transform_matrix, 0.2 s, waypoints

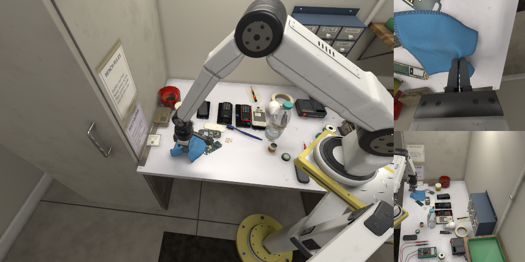R 505 221 53, -1 -1 -100, -63 78 0, 2. Camera 168 433 679, 48 -38 -79, -62 -78 0
matrix: -0.779 -0.626 -0.012 0.505 -0.626 0.780 -0.008 0.221 0.014 0.001 -1.000 0.053; gripper: 0.002

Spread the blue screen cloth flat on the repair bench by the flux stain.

matrix: -0.779 -0.626 -0.007 0.487 -0.626 0.780 -0.001 0.248 0.006 0.003 -1.000 0.044; gripper: 0.000
